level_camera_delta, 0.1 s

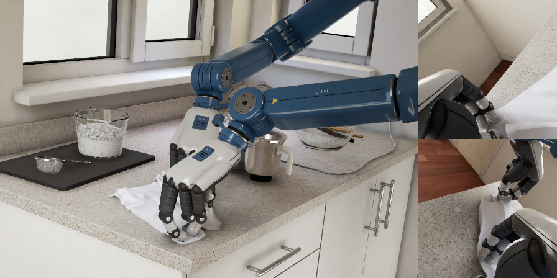R 27 508 1517, 3 99 12, -22 12 -97, 30, tips 21 40 176, 33 92 178, 9 92 178, -14 57 94, -30 56 84. L -4 512 1271, 0 100 0, 84 0 55, 11, tips 22 -52 174, 34 -85 177, 9 -84 177, -14 -59 80, -31 -59 72. Camera 532, 2 24 97, 100 -8 0

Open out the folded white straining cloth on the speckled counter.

R500500500500500500501t500501500i500501500m500501500r500500500l500500500 L502506501500500499498t500500500i500503500m500500500r500498499l501500500
